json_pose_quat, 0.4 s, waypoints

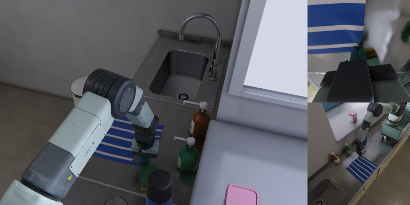R 528 -123 14, 0 0 -100, 18 -98 0, 5. Camera -155 -353 945, 73 22 -65, 30 -95 2
{"arm": {"position": [0.528, -0.123, 0.014], "rotation": [0.002, -0.996, -0.089, -0.001], "gripper": 0.005}}

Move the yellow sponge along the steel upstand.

{"arm": {"position": [0.527, -0.118, 0.012], "rotation": [0.001, -0.996, -0.089, -0.001], "gripper": 0.000}}
